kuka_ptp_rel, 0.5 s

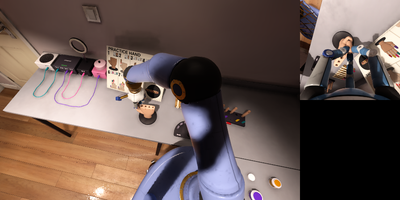R joints -56 39 12 97 -13 43 49, 275 452 160, 4 2 -100, 90 44 4, 8, tips 0 -10 147, 11 6 146, -12 7 147. Torso joints 597. Base. Head 33 59. Camera -3 188 825, 43 28 -86, 54 -84 0

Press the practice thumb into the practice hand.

PTP_REL {A1 -0.11, A2 0.39, A3 0.02, A4 0.14, A5 -0.21, A6 -0.48, A7 -0.19}
GRIP(0.0)
